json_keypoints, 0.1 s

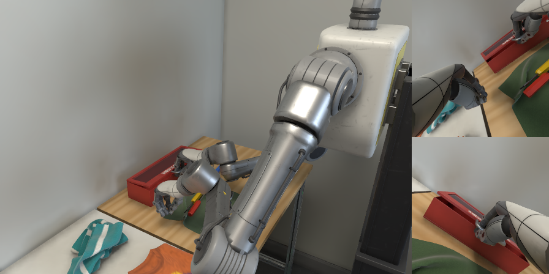R 609 5 877, 43 2 -90, 90 5 43, 0, tips 19 52 132, 24 59 137, 6 50 132, -11 47 130. L 495 217 886, 14 0 -99, -99 0 -14, 0, tips 18 -47 134, 25 -56 136, 6 -53 135, -11 -56 131. Base. Camera -85 913 1570, 49 -77 -42, -84 -54 1
{"right": {"points": [558.5, 2.2, 986.0, 600.5, 4.4, 873.1, 618.5, 5.3, 881.6], "thumb": [19.0, 52.2, 131.9], "index": [23.8, 59.5, 136.6], "middle": [6.4, 49.6, 132.3], "ring": [-11.2, 47.4, 129.7]}, "left": {"points": [477.8, 217.9, 1004.6, 484.9, 217.3, 884.4, 504.7, 217.3, 887.2], "thumb": [17.9, -46.6, 133.9], "index": [24.8, -55.7, 135.7], "middle": [5.8, -53.2, 134.7], "ring": [-11.2, -55.5, 131.0]}, "base": [0.0, 0.0, 0.000]}

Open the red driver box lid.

{"right": {"points": [558.8, 1.8, 986.1, 600.7, 4.0, 873.3, 618.8, 4.9, 881.8], "thumb": [19.5, 63.2, 127.4], "index": [22.5, 45.1, 131.0], "middle": [6.4, 50.7, 132.8], "ring": [-11.2, 48.4, 129.7]}, "left": {"points": [477.9, 217.6, 1004.7, 484.8, 217.0, 884.4, 504.9, 217.0, 887.3], "thumb": [18.6, -58.1, 129.2], "index": [22.6, -46.9, 132.5], "middle": [6.2, -51.3, 133.5], "ring": [-11.3, -55.4, 131.1]}}
